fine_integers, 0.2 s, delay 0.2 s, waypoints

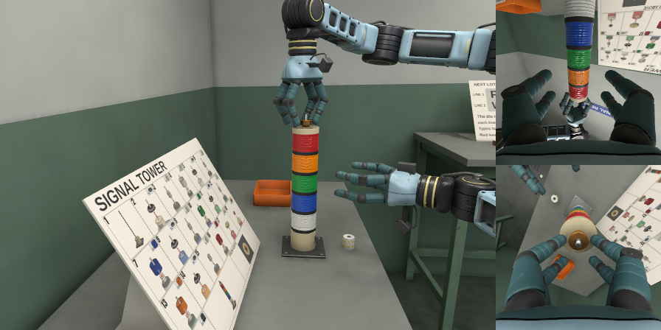R 535 -135 309, 0 0 -100, 82 58 0, 33, tips 19 -24 131, 19 25 131, -19 25 131, -19 -24 131. L 432 -71 190, 88 -48 0, 48 88 0, 74, tips 19 45 131, 19 -45 131, -19 -45 131, -19 45 131. Base. Camera 551 650 407, 13 -96 -25, -99 -13 -2
53453,-13503,30918,-14477,-27874,28,3275,1903,-2413,13101,1857,2482,13104,-1857,2455,13098,-1857,-2426,13083,43176,-7083,19000,3889,15327,-3902,7421,1856,4519,13086,1857,-4522,13124,-1857,-4465,13110,-1857,4457,13107,0,0,0

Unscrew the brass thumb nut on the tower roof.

51512,-13673,30895,-26959,-16141,20,3189,1903,-2396,13098,1857,2480,13103,-1857,2312,13046,-1857,-2375,13035,43135,-7104,18938,3943,15352,-3997,7414,1856,4530,13086,1857,-4536,13124,-1857,-4478,13111,-1857,4477,13107,29,-102,-1
